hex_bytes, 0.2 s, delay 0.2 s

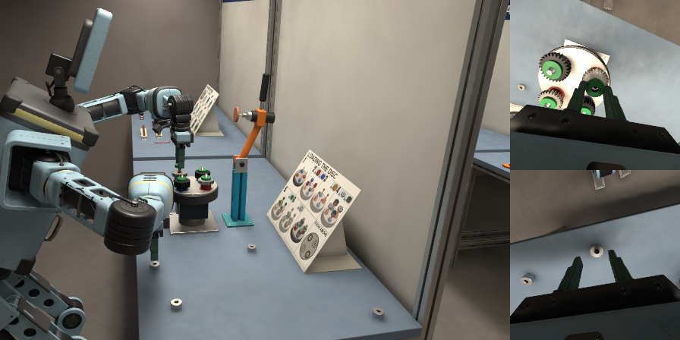R -257 659 1153, 0 100 -1, -26 1 96, 48. L -237 500 1502, 0 100 0, -36 0 93, 32. Base. Camera 719, 2 32 95, 100 -6 0

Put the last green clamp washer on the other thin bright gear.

80080080080080080090A7FD80182E800800800FF0800800800
